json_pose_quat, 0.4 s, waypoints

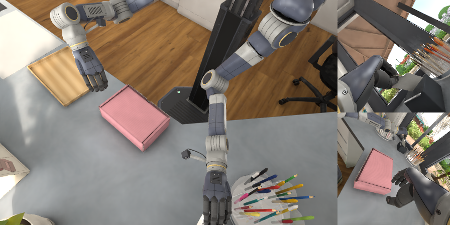R 558 -188 921, 1 8 -100, 23 97 8, 45, tips 15 17 125, 21 77 126, 4 77 126, -13 77 122, -28 79 109. L 665 406 917, 67 57 -48, -54 -8 -84, 0, tips 15 -39 124, 21 -50 125, 4 -50 125, -12 -47 121, -27 -49 109. Base. Camera 807 282 1554, -45 -26 -86, -65 75 11
{"right": {"position": [0.558, -0.188, 0.921], "rotation": [0.001, -0.118, -0.992, -0.043], "gripper": 0.045, "thumb": [0.015, 0.017, 0.125], "index": [0.021, 0.077, 0.126], "middle": [0.004, 0.077, 0.126], "ring": [-0.013, 0.077, 0.122], "little": [-0.028, 0.079, 0.109]}, "left": {"position": [0.665, 0.406, 0.917], "rotation": [0.488, -0.719, 0.473, -0.144], "gripper": 0.000, "thumb": [0.015, -0.039, 0.124], "index": [0.021, -0.050, 0.125], "middle": [0.004, -0.050, 0.125], "ring": [-0.012, -0.047, 0.121], "little": [-0.027, -0.049, 0.109]}, "base": [0.000, 0.000, 0.000]}

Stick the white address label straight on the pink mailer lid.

{"right": {"index": [0.021, 0.077, 0.125]}, "left": {"position": [0.646, 0.360, 0.957], "rotation": [0.492, -0.704, 0.490, -0.149], "thumb": [0.016, -0.041, 0.123], "index": [0.021, -0.047, 0.124], "middle": [0.004, -0.049, 0.125]}}
